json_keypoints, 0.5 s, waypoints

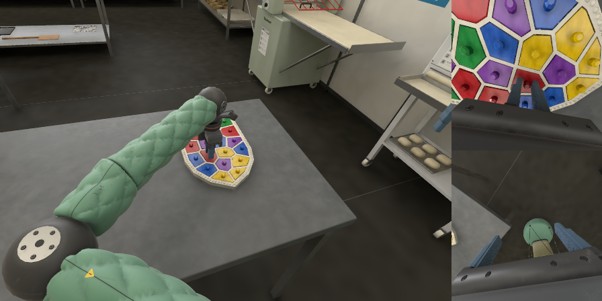R 638 68 307, 0 0 -100, 0 -100 0, 110. L 623 699 28, 0 0 -100, -81 -58 0, 20. Base. Camera 58 520 615, 70 15 -69, 28 -96 8
{"right": {"points": [638.4, 68.2, 426.6, 638.2, 132.9, 306.4, 638.2, 2.9, 306.7]}, "left": {"points": [623.0, 699.3, 148.0, 606.3, 687.7, 28.1, 639.1, 711.1, 28.0]}, "base": [0.0, 0.0, 0.000]}

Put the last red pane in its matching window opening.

{"right": {"points": [638.3, 68.3, 426.6, 638.1, 133.0, 306.4, 638.1, 3.0, 306.8]}, "left": {"points": [622.9, 699.7, 179.0, 590.1, 676.5, 59.1, 655.1, 723.0, 58.9]}}
